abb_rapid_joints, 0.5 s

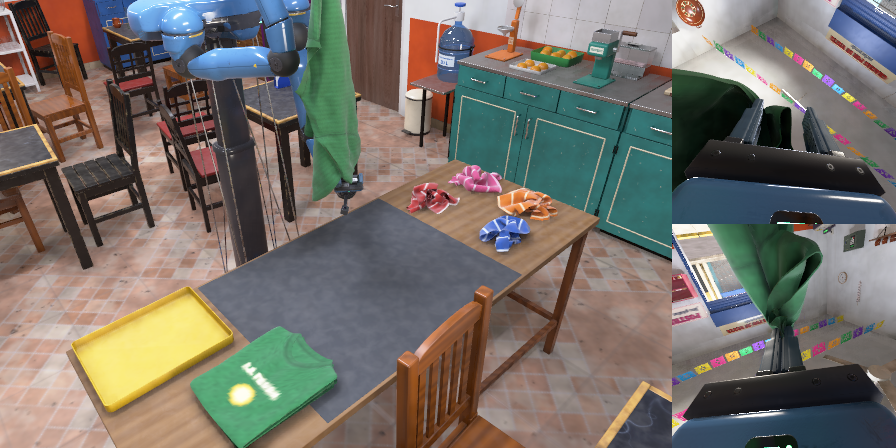R joints -25 90 114 -6 -113 -2, 537 -27 1849, 94 34 0, -34 94 0, 5. L joints -17 17 62 -20 52 25, 648 -16 1213, 63 -47 62, 60 80 0, 56. Torso joints 845. Base. Camera 1698 -931 1981, -64 52 -56, 65 76 -3
T_ROB_R: MoveAbsJ [-24.9,89.7,113.6,-5.5,-113.4,-2.1], vmax, fine, tool0;
T_ROB_R: g_MoveTo 4.7;
T_ROB_L: MoveAbsJ [-16.6,16.7,62.4,-19.7,52.4,25.0], vmax, fine, tool0;
T_ROB_L: g_MoveTo 56.0;
Set_torso [845.3];
Set_base [0.0,0.0,0.0];

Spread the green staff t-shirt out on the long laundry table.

T_ROB_R: MoveAbsJ [-24.8,89.6,113.7,-5.4,-113.3,-2.0], vmax, fine, tool0;
T_ROB_R: g_MoveTo 4.1;
T_ROB_L: MoveAbsJ [-16.6,16.7,62.6,-19.9,52.0,25.2], vmax, fine, tool0;
Set_base [-0.1,0.0,0.0];
